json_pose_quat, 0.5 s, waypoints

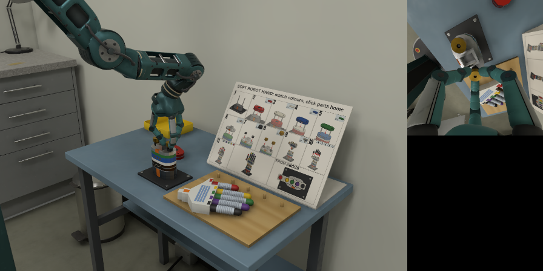R 473 -94 134, 0 0 -100, 38 -92 0, 18, tips 0 -17 151, 14 8 151, -15 9 151. Base. Camera -374 -760 590, 78 50 -38, 54 -84 -1
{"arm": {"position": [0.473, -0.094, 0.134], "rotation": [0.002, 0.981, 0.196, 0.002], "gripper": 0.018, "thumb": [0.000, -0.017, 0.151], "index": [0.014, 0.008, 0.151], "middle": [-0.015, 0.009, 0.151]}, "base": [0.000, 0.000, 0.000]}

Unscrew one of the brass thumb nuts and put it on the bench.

{"arm": {"position": [0.473, -0.095, 0.136], "rotation": [0.001, 0.714, 0.701, 0.001], "gripper": 0.003, "thumb": [0.000, 0.003, 0.141], "index": [-0.008, -0.005, 0.136], "middle": [0.008, -0.005, 0.136]}}
